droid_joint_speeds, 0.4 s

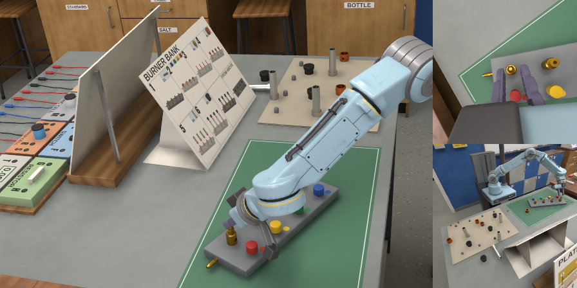R joints -56 55 -14 71 -59 59 86, 600 424 91, 63 -31 -71, -43 -90 1, 24. Torso joints 518. Base. Camera 261 1320 860, 31 -80 -52, -95 -30 -11

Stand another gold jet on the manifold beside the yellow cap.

[0.07, -0.38, 0.05, 0.47, 0.08, -0.16, 0.01, 0.70, 0.000, 0.000, 0.000, 0.000]
